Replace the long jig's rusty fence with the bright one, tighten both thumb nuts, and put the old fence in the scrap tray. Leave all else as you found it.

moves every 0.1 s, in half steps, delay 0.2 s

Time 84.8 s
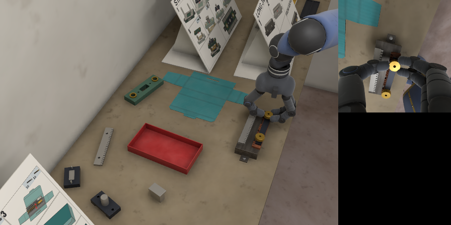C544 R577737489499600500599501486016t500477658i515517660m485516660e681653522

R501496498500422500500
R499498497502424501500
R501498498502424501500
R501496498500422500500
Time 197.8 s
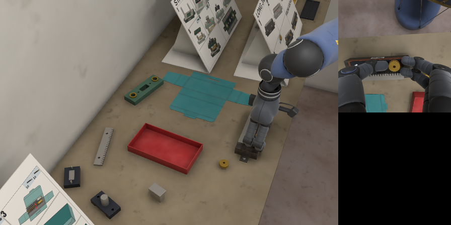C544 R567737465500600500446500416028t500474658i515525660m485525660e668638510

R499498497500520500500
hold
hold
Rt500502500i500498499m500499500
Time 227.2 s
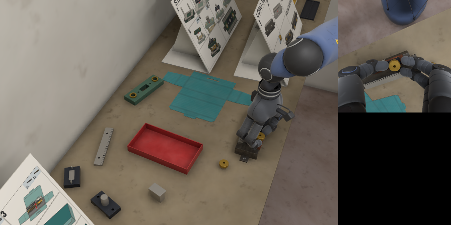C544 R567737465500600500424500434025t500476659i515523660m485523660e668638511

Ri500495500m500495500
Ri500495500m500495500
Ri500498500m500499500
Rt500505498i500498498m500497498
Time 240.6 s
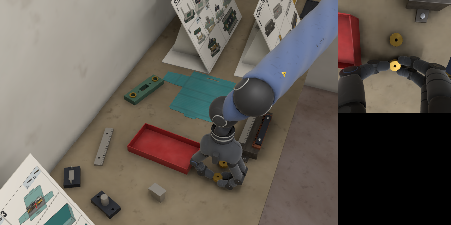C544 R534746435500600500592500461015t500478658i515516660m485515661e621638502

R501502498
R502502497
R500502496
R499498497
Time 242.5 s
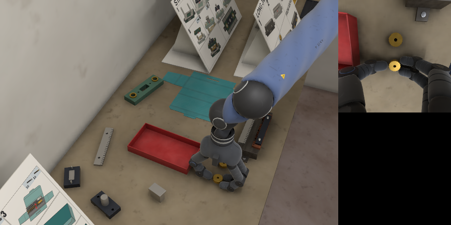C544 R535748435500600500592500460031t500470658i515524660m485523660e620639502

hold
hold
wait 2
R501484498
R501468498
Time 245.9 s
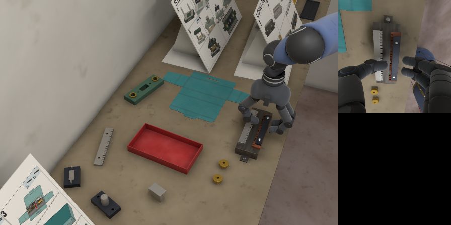C544 R572735477500600500592500461030t500473658i515526660m485526660e678637508

R500510496t500502499i500498499m500497499
R502510494t500501501i500498501m500498501
R503508495t500501500i500498500m500499500
R502506497t500501501i500499501m500499501
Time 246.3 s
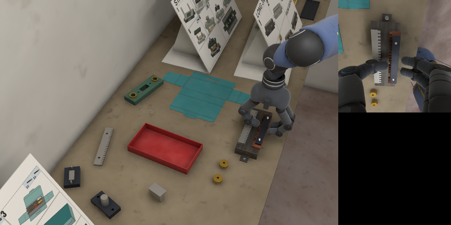C544 R572738477500600500592500461027t500474657i515524659m485524659e677638509

R501504498t500502499i500498499m500498499
Rt500500501i500501500m500499500
hold
R499496497i500501501
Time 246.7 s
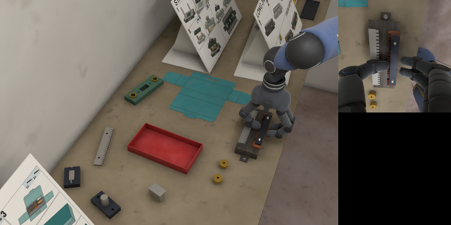C544 R572739476500600500592500461024t500476658i515522660m485523660e677639510

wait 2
R498498499500502500500t500505500i500495500m500495501
Rm500495500
R498496499t500505500i500494500m500495500
Rt500504500i500495500m500495500
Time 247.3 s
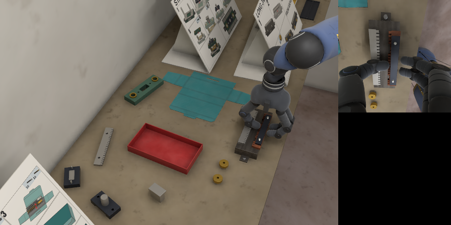C544 R572739477500600500592500460021t500477659i515521660m485521660e677639510

Ri500495500m500495500
Rt500503500i500494500m500495500
Rt500500499i500498499m500499499
Rt500502497i500498498m500498498
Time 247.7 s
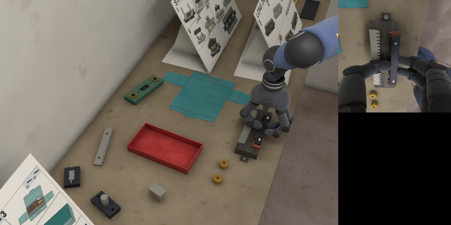C544 R572739477500600500592500460012t500481659i515516661m485516661e677639510

hold
Rt500504498i500497498m500496498
Rm500496499
Ri500497499
Rt500503499
Rm500497499
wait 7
R499498497
R499496497
R499494497
R499494497
R499492497
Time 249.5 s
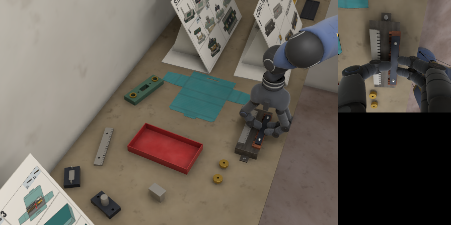C544 R572739477500600500592500460011t500482658i515515660m485515660e677639510

R499490497t500504498i500496499m500495498
R499490497t500505498
R499490497i500495498
R499490497t500506497i500494497m500494497
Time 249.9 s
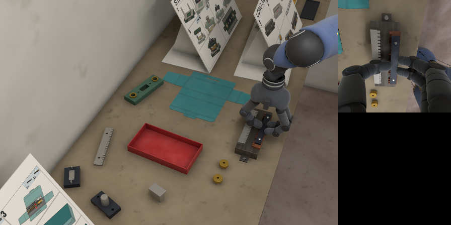C544 R572738477500600500592500460010t500482659i515515660m485515660e677639510

R499490497t500507497m500493497
R499490497t500507496i500493497m500493496
R499490497t500508496m500492496
R499492497
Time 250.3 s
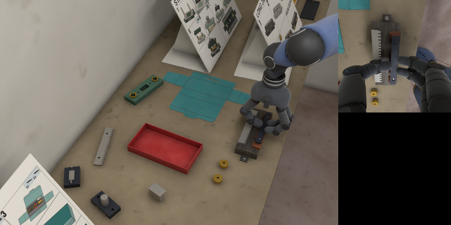C544 R572736477500600500592500460010t500482659i515515661m485515661e677638509

R499494497
hold
hold
hold
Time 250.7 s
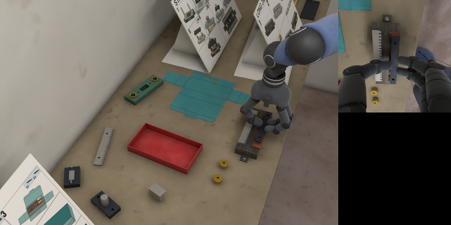C544 R572735477500600500592500460010t500482660i515515661m485515661e677638509

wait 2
R501496498
Re508500498
hold
R500496496500500500500
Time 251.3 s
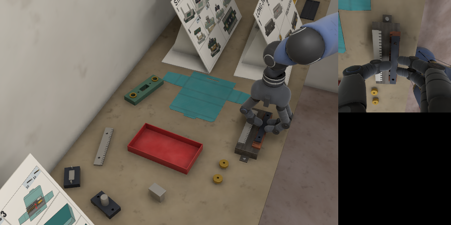C544 R572735477500600500592500460010t500482660i515514661m485515661e678638509

R499496497
R499494497
R499484497
R500472496
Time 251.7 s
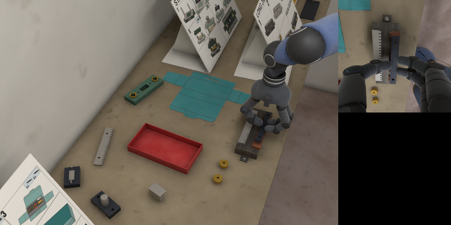C544 R572735477500600500592500460010t500482660i515514661m485515661e678637508

R498466489
R492466479
R487476465
R480490454e477486488
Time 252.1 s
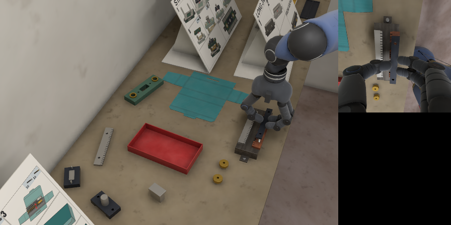C544 R572730476500600500592500460010t500482660i515514661m485515661e678636506

R475498446e469486490
R474500443e465490492
R472500440e462490492
R472500437e460490491
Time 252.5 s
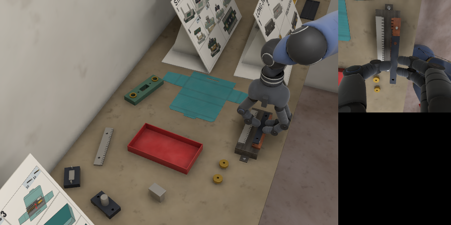C544 R567728467500600500592500460010t500482660i515514661m485515661e673632503

R470500431e456490491
R471500430e454492490
R470500428e454492487
R470500428e450492485
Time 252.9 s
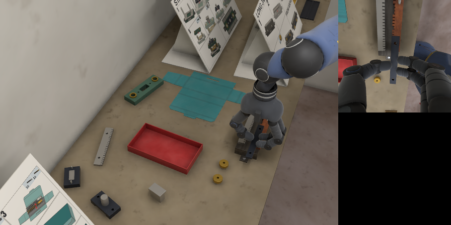C544 R561728453500600500592500460010t500482660i515514661m485515661e662628499

R469500430e450492485
R469500430e449492484
R469500430e448494481
R470500431e449494479
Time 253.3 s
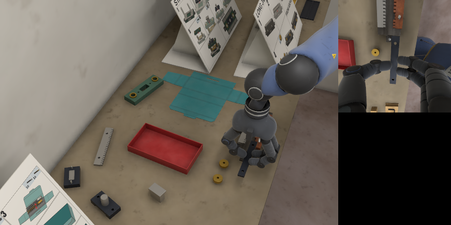C544 R554729438500600501592500460010t500482660i515514661m485514661e650625494

R471498434e452494479
R470498436e452496479
R471504441e452500482
R475514446e452504486
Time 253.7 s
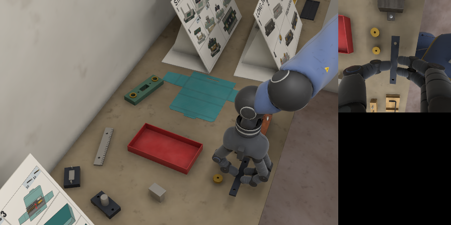C544 R547729423500600500592500460010t500482660i515514661m485514661e638622488

R483530463e458510499
R491540480e466516509
R496542491e473518516
R499538497e479518518
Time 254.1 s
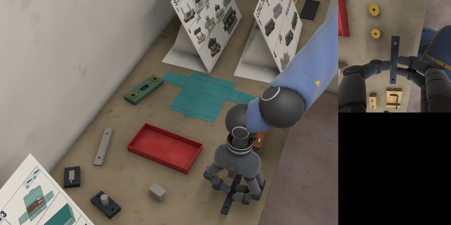C544 R541733412500600500592500460010t500482660i515514661m485514661e627622483

R498532499e483514515
R501528498e485512512
R501516498
Rt500509494
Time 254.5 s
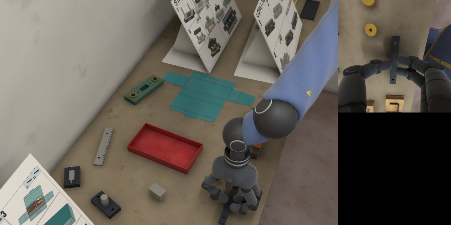C544 R541742412500600500592500460010t500482660i515514661m485514661e621626485

R499496497
hold
hold
R501500498
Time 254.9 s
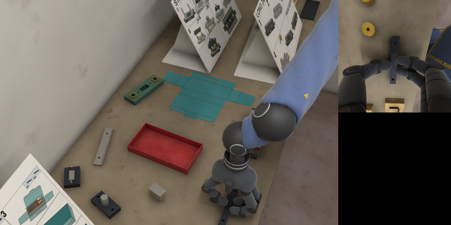C544 R541744412500600500592500460010t500482660i515514661m485515661e620626486

hold
R501500498
R501502498
R499502497
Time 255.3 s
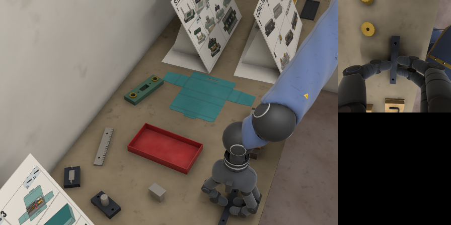C544 R541745412500600500592500460010t500482660i515514661m485515661e620626486

R499502497
R500502496
R500504496
R502504497
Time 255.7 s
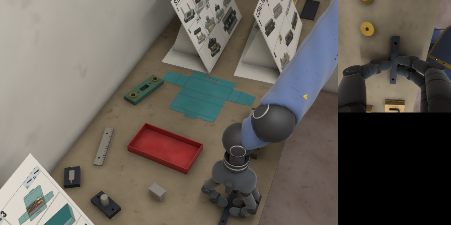C544 R541746412500600500592500460010t500482660i515514661m485515661e619627486

R501504498
R499498497
R501496498
hold
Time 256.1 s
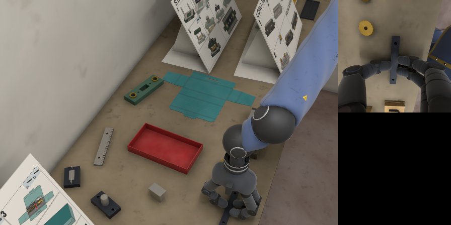C544 R541747411500600500592500460010t500482659i515515661m485515661e618627487

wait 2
R499498497
Rt500506496i500495498m500495497
Rt500502499i500498499m500498499
R501498498t500499500i500501500m500501500
Rt500498500i500502500m500502500
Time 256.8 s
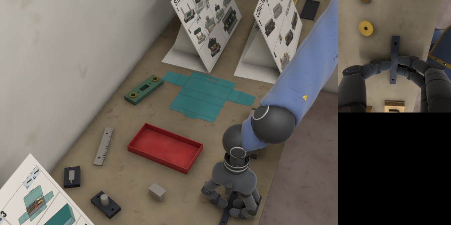C544 R541746411500600500592500460010t500482659i515515661m485515661e618627487

Rt500496500i500504500m500504500
Rt500493500i500508500m500508500
Rt500495499i500507499
Ri500504499m500504499
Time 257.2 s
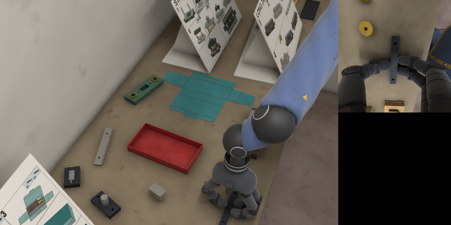C544 R541746412500600500592500460015t500479659i515517661m485517661e619627487

hold
hold
Rt500501500
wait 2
R501484498
R501468498
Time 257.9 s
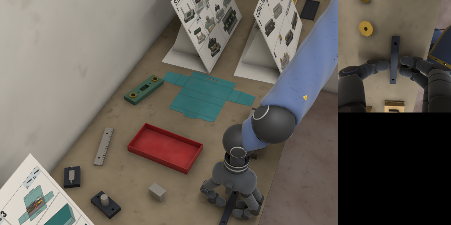C544 R541746412500600500592500460024t500476658i515522660m485522660e619627487

R501456498
R500450500
R501448506e536484492
R506450513500498500500e541484495
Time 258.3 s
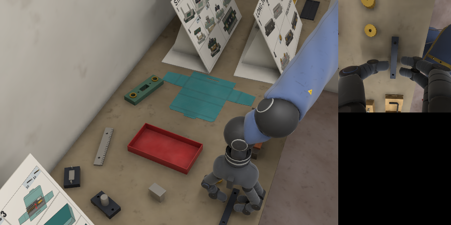C544 R541739412500600500592500460023t500476658i515522660m485522660e622626486

R515462533e547492511
R524478551e550502525
R528490560e554508530
R528494563e554510530
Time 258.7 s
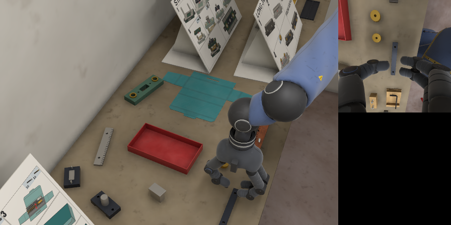C544 R544730418499600499592500461023t500476658i515522660m485522660e631622486

R530496564e554510530
R532498568e556512531
R533500571e557514529
R532500573e557514527
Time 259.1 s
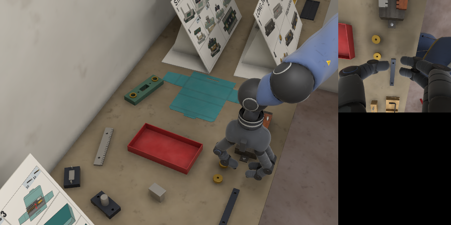C544 R550729432499600499592500461023t500476658i515522660m485522660e644625493

R531498570e556514524
R532496568e555516521
R534498566e554516520
R533500564e550516518
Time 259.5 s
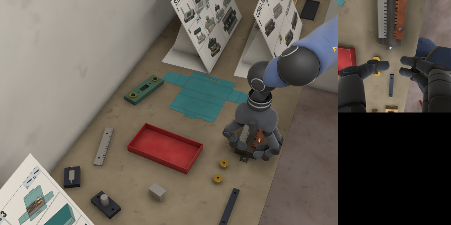C544 R558730449499600499592500461023t500476658i515522660m485522660e657628499

R532498561e547514516
R530496557e545514515
R527498555e539516513
R524504551e535518513
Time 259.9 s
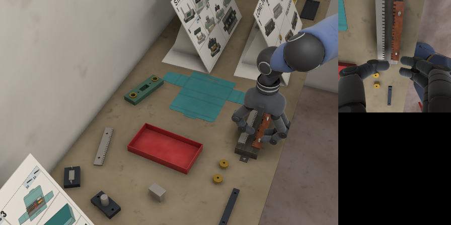C544 R565730463499600498592500461023t500476658i515522660m485522660e669632504

R519516541e523518517
R512528529e510518518
R507532519
R505526510
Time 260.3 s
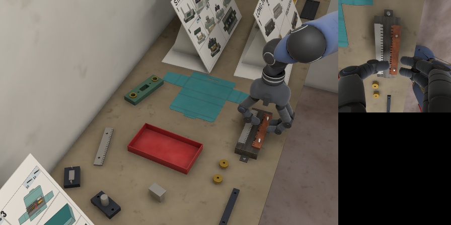C544 R570732474499600499592500461023t500476658i515522660m485522660e677636507

R502514504
hold
hold
hold
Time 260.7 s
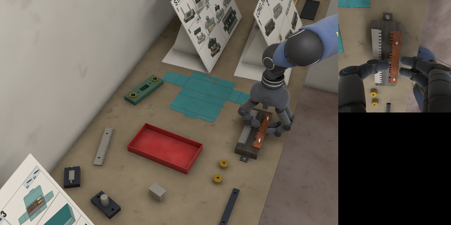C544 R571738477500600499592500461023t500476658i515522660m485522660e677639510

hold
R501500498
hold
R499500497
R498502499
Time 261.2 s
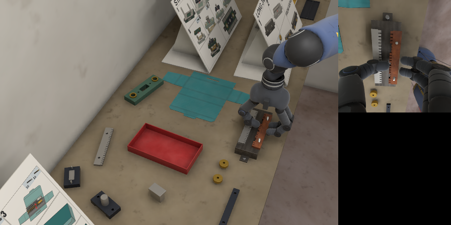C544 R572738477500600499592500461023t500476658i515522660m485522660e677639510

R500504500
R500504500
R501502498
R499502497
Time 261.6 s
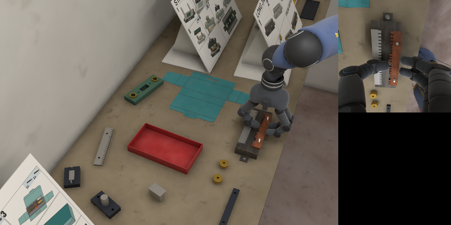C544 R571739477500600499592500461023t500476658i515522660m485522660e677640511

R499504497
R501504498
R502502497
R499498497t500499501
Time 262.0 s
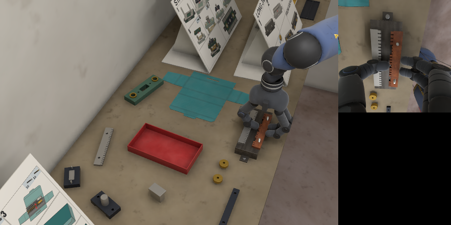C544 R571740477500600499592500461023t500476658i515522660m485522660e676640511

R499496497
hold
hold
hold
hold
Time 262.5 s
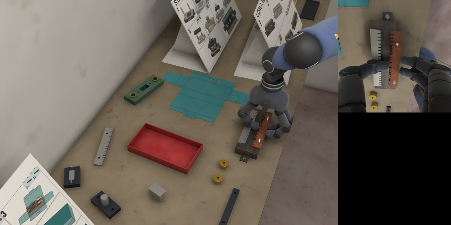C544 R571740477500600499592500461023t500476659i515522660m485522660e676640511

Rt500505500i500495500m500495500
hold
R499500497i500495500m500495500
Rt500500499i500499499m500499499
Rt500505496i500495497m500495497
Rt500510494i500491496m500492496
Rt500513493i500489495m500490495
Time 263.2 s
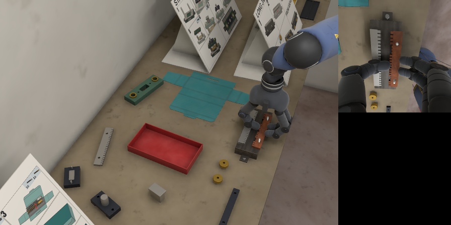C544 R571740477500600499592500461018t500478659i515520660m485519660e676640511

hold
Rm500489495
Rt500513493
R502500497
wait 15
R499496497
R500494496
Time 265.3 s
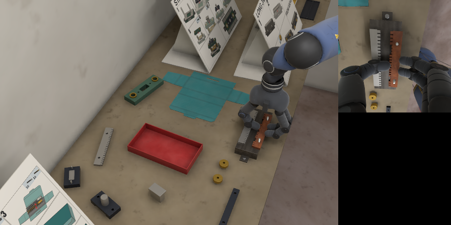C544 R571740477500600500592500461018t500479659i515519660m485519660e677640511

R500492496
R499490497
R499488497
R499486497
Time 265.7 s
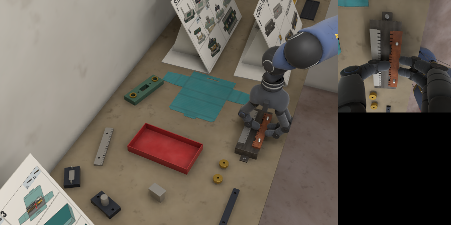C544 R571740477500600499592500461018t500478659i515519660m485519660e677640511

R499486497
R499488497
R499488497
R499488497
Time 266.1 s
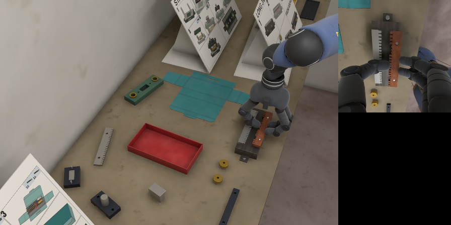C544 R571737477500600499592500461018t500478659i515519660m485519660e677640511

R500488496
R500488496
R499488497
R499490497t500514491
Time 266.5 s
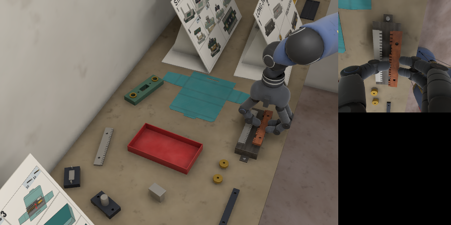C544 R571736477500600499592500461018t500478659i515519660m485519660e677639510

R499492497
R499492497
hold
hold
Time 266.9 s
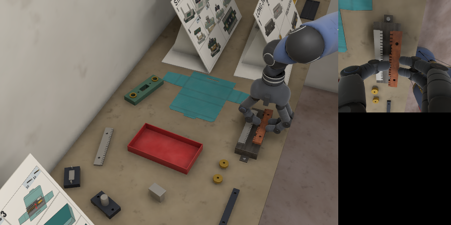C544 R571734477500600499592500461018t500478659i515519660m485519660e677639509

hold
R501488498
R502478497
R502470497502502501500
R499468497503504499500e505486484
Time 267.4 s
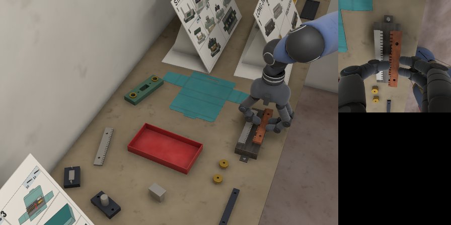C544 R571733477500600499592500461018t500478659i515519660m485519660e678638509

R490468496501510498500e496484483
R481472493500516500500e488488490
R474484493500520500500e477492495
R465492492500522500500e466494497
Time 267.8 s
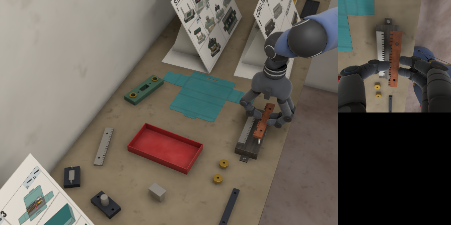C544 R571727477500600500590500457018t500478659i515519660m485519660e678635506

R459496490500522500500e461496499
R459498490500524500500e460498500
R457500489500526500500e460498500
R457500489500526500500
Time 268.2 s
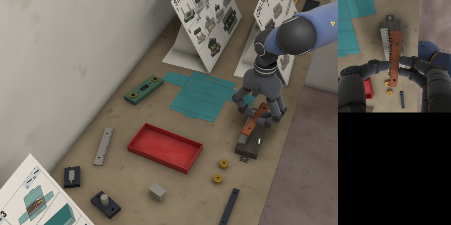C544 R563726476500600500582500443018t500478659i515519660m485519660e670633504

R454498490502526501500
R453496489502526501500
R449496487500528500500e459486483
R450496485500530500500e463476469
